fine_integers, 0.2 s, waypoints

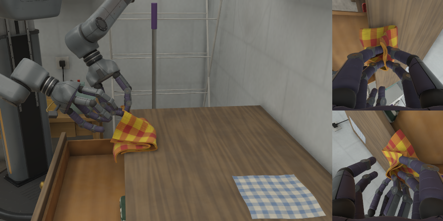R 702 -182 876, 71 49 -51, -65 16 -74, 57, tips 22 -38 176, 22 38 176, -22 38 176, -22 -38 176. L 690 -85 877, 50 21 -84, 57 64 51, 1, tips 22 2 176, 22 -18 176, -22 -17 176, -22 4 177. Camera 1467 -866 1314, -57 73 -38, 79 62 1
70160,-18234,87625,-15570,14336,-2591,5667,2195,-3781,17635,2211,3807,17587,-2211,3776,17608,-2211,-3792,17598,69037,-8518,87714,10354,24724,5729,100,2169,209,17596,2211,-1811,17634,-2211,-1716,17632,-2211,390,17683

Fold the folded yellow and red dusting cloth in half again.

69760,-18168,87875,-14171,15491,-2262,5723,2195,-3806,17640,2211,3845,17593,-2211,3814,17614,-2211,-3825,17623,69334,-8116,88476,10328,24690,5239,0,2177,-3190,15270,2211,3064,14474,-2211,3297,14396,-2211,-4376,13932
